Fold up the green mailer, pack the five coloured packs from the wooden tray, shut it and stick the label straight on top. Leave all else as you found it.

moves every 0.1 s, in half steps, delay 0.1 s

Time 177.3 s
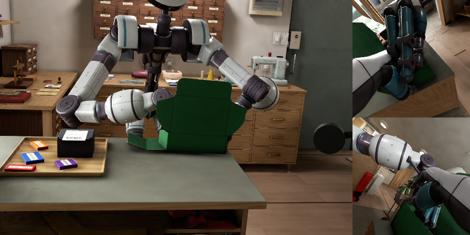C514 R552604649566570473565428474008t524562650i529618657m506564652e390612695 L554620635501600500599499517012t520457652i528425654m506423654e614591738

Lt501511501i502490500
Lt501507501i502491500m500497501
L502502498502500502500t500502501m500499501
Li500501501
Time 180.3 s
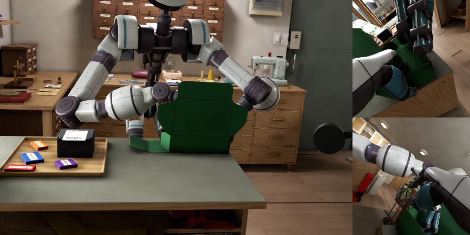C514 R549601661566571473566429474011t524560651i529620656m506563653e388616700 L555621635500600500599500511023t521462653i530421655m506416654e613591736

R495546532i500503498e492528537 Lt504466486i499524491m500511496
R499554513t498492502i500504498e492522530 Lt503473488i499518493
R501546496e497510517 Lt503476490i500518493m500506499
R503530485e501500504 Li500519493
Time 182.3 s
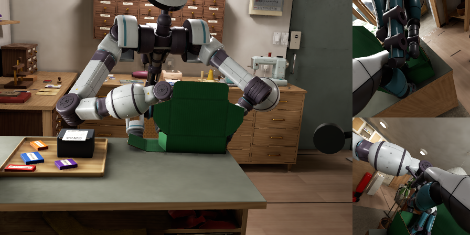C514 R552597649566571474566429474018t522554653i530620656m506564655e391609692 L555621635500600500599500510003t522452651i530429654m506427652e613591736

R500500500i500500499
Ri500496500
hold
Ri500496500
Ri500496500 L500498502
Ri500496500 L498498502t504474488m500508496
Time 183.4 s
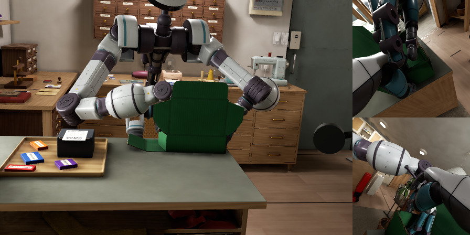C514 R552597649566571474566429474014t522552653i530610655m506564655e391609692 L555621635500600500599500510003t522452651i530429654m506427652e613591737

Ri500496500
Ri500496500
Ri500496500
Ri500496500
Ri500496500 Lt503474489m501509495
Ri500496500
Ri500495500
R500502500i500495500
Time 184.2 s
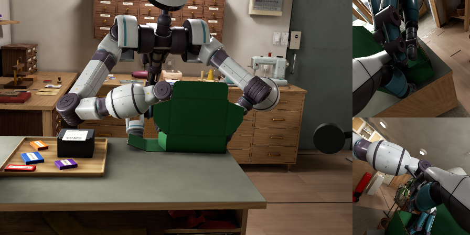C514 R552597649566571474566429474010t522552653i529601655m506564655e391609692 L555621635500600500599500510003t521452651i530429654m507427651e613591737

R500514500500504500500i500495500
R500526498i500495500
R500528500500504500500i500495500
R500522498500504500500i500494500
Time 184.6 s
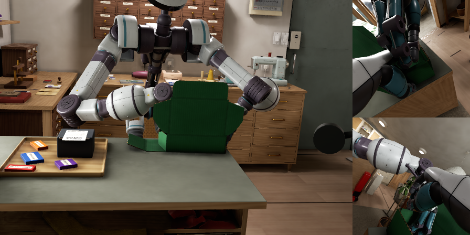C514 R552601649565571472565429472007t522552653i529595655m506564655e392612695 L555621635500600501599499510003t521452651i530429654m507427651e613591737

R498522500i500494500
R498522498i500494500
R496526499i500494500
R497526497i500494500
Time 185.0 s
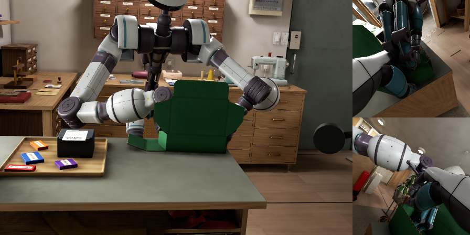C514 R552604649565570472564429472000t523559651i529588655m506565655e391615697 L555621635501600500599499510003t521452652i530429654m507427651e613591737

R499522496i500494500
R502518498i501494500
Ri501494500
Ri500494500
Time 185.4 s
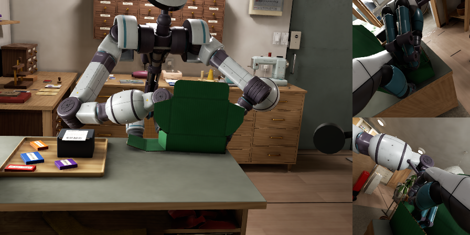C514 R551605649565570471564428472000t523563650i530580655m506566655e391615698 L555621635501600500599499510003t521452652i529429654m507427651e613591737

Ri500494500 Lt504477491i500517493m500509495
Ri500493500 Lt503484494i500513495m500507496
Ri500492499 Lt502491497i500508497m500504498
Ri500491499 Lt501494498i499506498m500501499
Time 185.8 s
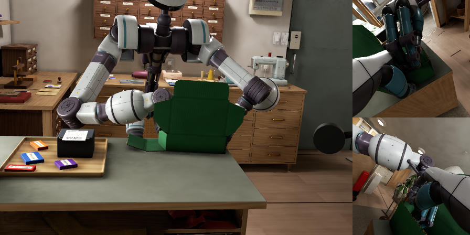C514 R551605649566570471564428472000t523562650i530576656m506566655e391615698 L555621635501600500599499510004t521453652i530429654m506427651e613591736

Ri499490499 Lt501496499i500504499m499500500
Ri499489498 Lt501497499i500503499m499499500
Rt499495502i499490497m500496498 Lt501498499i500503499m500499501
Lt501497500i500504499
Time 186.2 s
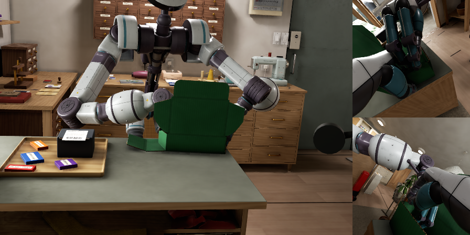C514 R551605649566570471564428472000t523562650i530574657m506566655e391615698 L555621635501600500599499510006t521454652i530428654m506426652e613591737

Lt501498500
Li500504499m500498501
Lt500497499m500499501
hold
Lt500498499
Li500502499
R501520496 Lt500499500i500501500
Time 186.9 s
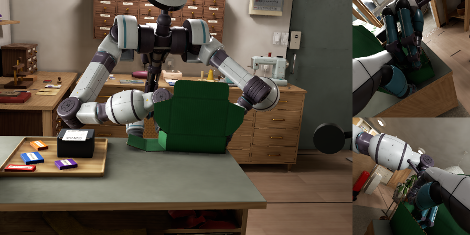C514 R551605649566570471564428472000t523562650i530574657m506566655e391615698 L555621635501600500599499510008t521454652i530428654m506424653e613591737

R499522496 Lt500501500i500499500m500499500
R499524496501502504500
R501526496 Lt500501500i500499500m500498500
Lt500502500i500499500m500498500
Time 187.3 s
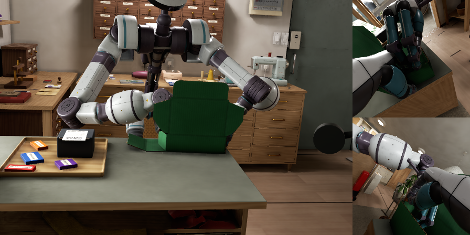C514 R551605649565570471564428472000t522563649i530575657m506567655e391615698 L555620635501600500599499510010t521455652i530426655m506423653e613591737

Lt500504500i500497500m500496500
R503524493 Lt500509500i500491499m500492500
Lt501512501i500487499m500490501
Li499488499
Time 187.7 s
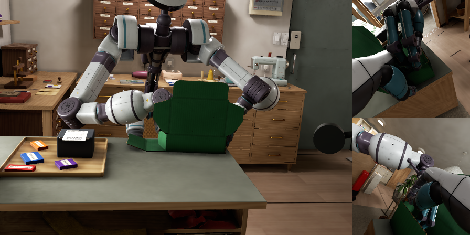C514 R551605649565570471564428472000t523563649i530575657m506567655e391615698 L555620635501600500599499510026t521463653i530417654m506415654e613591737

Li499492500m500497501
Li500500501
Lt500501500i500503501
L503504495i500505500
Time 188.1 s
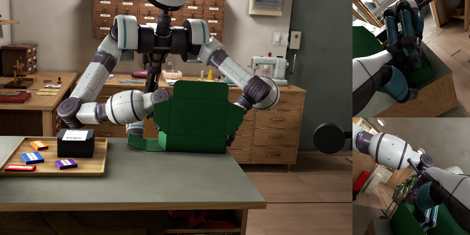C514 R551605649565570471564428472000t523563649i530575657m506567655e391615698 L555620635501600500599499510036t521469653i530412655m506412655e613591737

L503506493
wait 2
Lm500501500
Lm500502500
R503516497 Lt500497500i501500500m500504500
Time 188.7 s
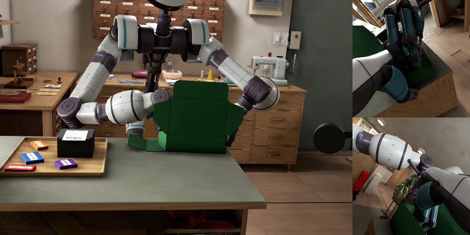C514 R551605649565570471564428472000t523563649i530575657m506567655e391615698 L555621635501600500599499510035t521469653i530414654m506413655e613591736

R504500501 Lt500495500m500505500
R501480506e501488487 Li500499500m500501500
R498460509501500504500i500490497 Lt500496500m500499500
R479450507498494509500t500499500 Lt500496500
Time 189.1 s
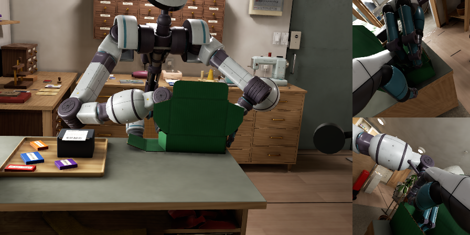C514 R551602650564571471565429471000t522559651i530572656m506564654e391614696 L555621635500600500599500510029t521464653i530414654m506416655e613591736

R454460504496484517500t500501500i500491497 Lt500496500
R434472498495478524500t500502499i499491497m500498499 Lt500496500
R425480494496476528500t500504499i499490497 Lt500496500
R426484489496478528500 Lt500496500
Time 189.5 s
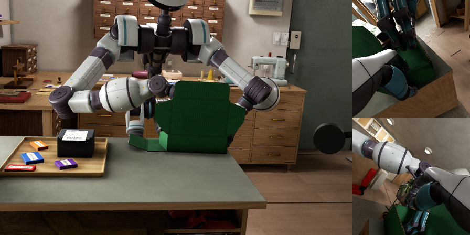C514 R541595651558577474576437481000t522559651i530571656m506563654e377590685 L555621635501600500599499510026t522460653i530414654m506414655e613591736

R428490481494478530500t500505498i499489496m500497498 Lt500497499i500502500m500502499
R429496474494480530500t500503499i499490496m500498499 Lt500494498i500505499m500504499
R432498468492480530500t500502499 Lt501490496i500507498m500505498
R435506465493482532500t501504498i500489496 Li500506499
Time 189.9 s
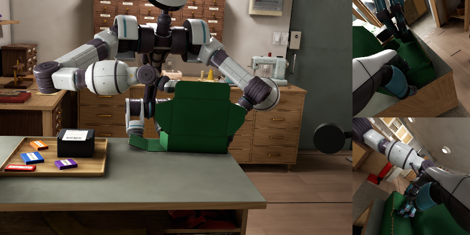C514 R526594647545586477588453495000t522559651i530571656m506563654e366566680 L555621635500600500599499510022t522458653i530416654m506415654e613591736

R438510460491482533500t501505498 L500500500m500504499
R440512460491484533500m501498498
R438512460489484533500i499489496
R436512461489484533500e495464495 Lt500496499i500503499
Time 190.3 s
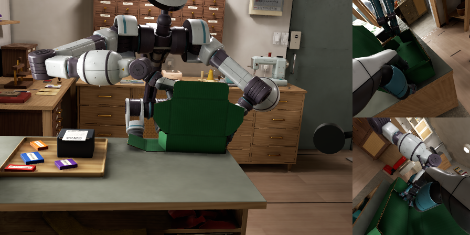C514 R513596639528593475596474509000t522559651i531571656m506563654e364556679 L555621635500600500599500510014t522453651i530419654m506418654e613591736

R437512456489484533500m500498499e497468495
R442512457490486531500e504470491
R447512462490488529500 Lt500496499m500502499
R455510471493490524500
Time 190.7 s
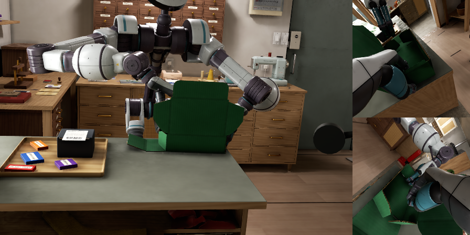C514 R499599631511595469598496521000t522559651i530571656m506563654e364551678 L555621635501600500599499510013t522453651i530420653m506419654e613591736

R469506478494492518500
R481504488496496511500 Lm500502500
hold
Li500503500
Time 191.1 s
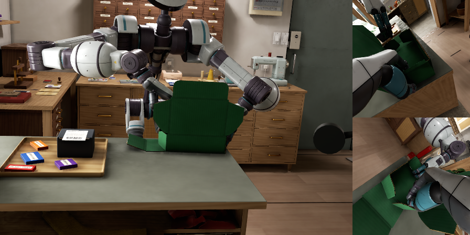C514 R493600627503594466596507526000t522558651i530571656m506563654e364549678 L555621635501600500599499510012t522452651i530420653m506419654e613591736

hold
Lm500502499
Lt500496499
Lm500503499
L498498502
Li500503499
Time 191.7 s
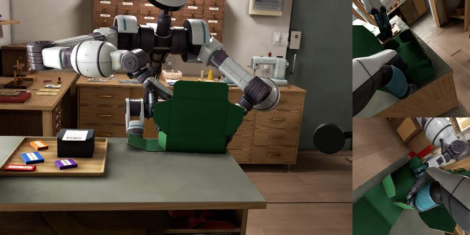C514 R493600627502594466596507525000t522558651i530571656m506563654e364549677 L555621635500600500599499510011t522452651i530421654m506420653e613591736

L498498502t499495499
hold
hold
Lt500496499i500503499
